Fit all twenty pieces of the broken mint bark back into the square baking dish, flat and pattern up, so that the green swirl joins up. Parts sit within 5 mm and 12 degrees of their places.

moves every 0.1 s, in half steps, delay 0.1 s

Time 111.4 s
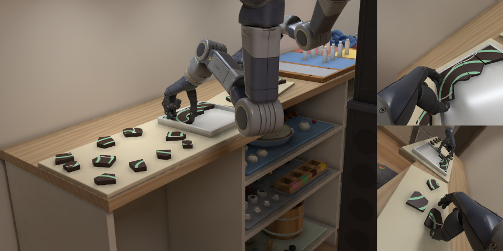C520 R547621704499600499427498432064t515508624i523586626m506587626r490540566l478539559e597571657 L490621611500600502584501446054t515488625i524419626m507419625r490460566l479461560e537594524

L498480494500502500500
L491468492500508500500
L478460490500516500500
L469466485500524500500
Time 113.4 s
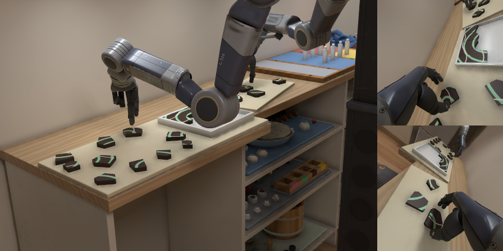C520 R547621704499600499427499432064t515508624i523586626m506587626r490540566l478539559e597571657 L454619596501600501504501400055t515488625i524419626m507418625r490460566l479461560e513589529

L499522498500502500500
L503510500
hold
hold
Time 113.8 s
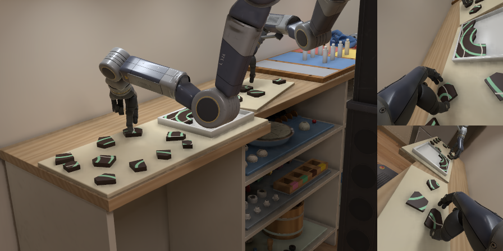C520 R547621704499600499427498432064t515508624i523586626m506587626r490540566l478539559e598571657 L453622596501600501503501400055t515488625i524419626m507418625r490460566l479461560e513589529

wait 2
L502504499
L503510500
L504514499
L504514499
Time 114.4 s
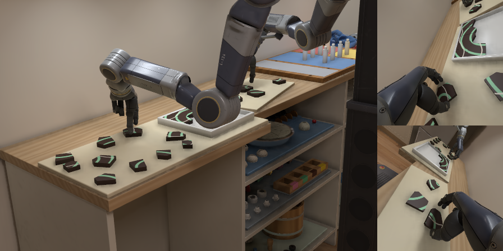C520 R547621704499600499427498432064t515508624i523586626m506587626r490540566l478539559e597571657 L454623597501600501503501400055t515488625i524419626m507418625r490460566l479461560e514590529

L502512499
L502510499
hold
hold
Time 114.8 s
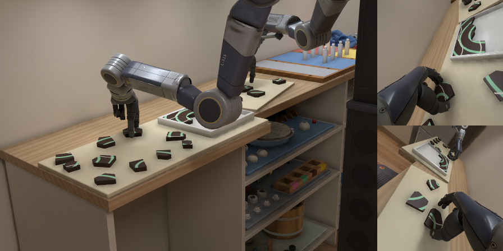C520 R547621704499600499427498432064t515508624i523586626m506587626r490540566l478539559e597571657 L454626597501600501503501400055t515488625i524419626m507418625r490460566l479461560e514590529

Lt500496500i500504500m500504500
Lt500495500i500505500m500505500
Li500505500m500505500
Lt500496500i500505500m500505500
Lt500496500i500505500m500505500
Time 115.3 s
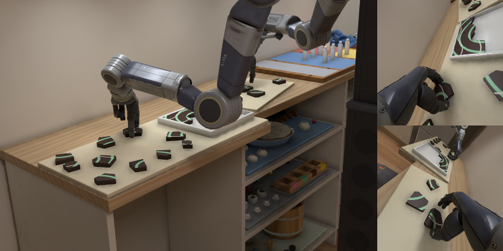C520 R547621704499600499427498432064t515508624i523586626m506587626r490540566l478539559e597571657 L454626597501600501503501400045t515484625i524424626m507424626r490460566l479461560e514590529

Lt500500499i500501500m500501500
Lt500495499i499502499m500501499l500500499
Lt501490499i499503499m500503499r500500497l500500497
Ll501500497
Li500505500m500505499r500500497
